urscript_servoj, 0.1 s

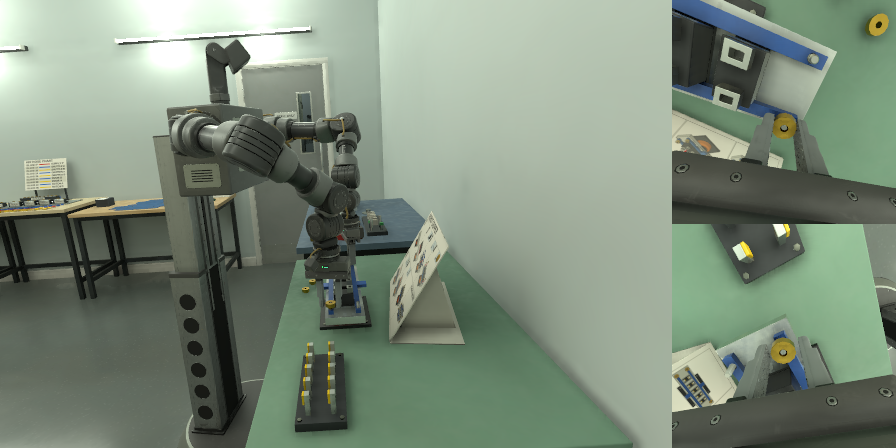R joints 86 46 -122 105 -57 -11 -120, 448 -347 118, 0 0 -100, -100 5 0, 34. L joints 91 -9 -131 88 -49 2 -155, 462 0 117, 1 0 -100, -31 95 0, 24. Torso joints 882. Base. Camera 645 -1278 552, -17 96 -23, 98 16 -6
servoj([1.5067, 0.8021, -2.1305, 1.8403, -0.9964, -0.1976, -2.0984]) # right
rq_move(177) # right
servoj([1.5899, -0.1550, -2.2850, 1.5273, -0.8561, 0.0413, -2.7048]) # left
rq_move(199) # left
set_torso([0.882])
set_base([0.000, 0.000, 0.0000])

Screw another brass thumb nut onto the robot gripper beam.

servoj([1.5064, 0.8022, -2.1303, 1.8399, -0.9962, -0.1976, -2.0995]) # right
rq_move(255) # right
servoj([1.5885, -0.1569, -2.2832, 1.5240, -0.8581, 0.0422, -2.6967]) # left
rq_move(164) # left
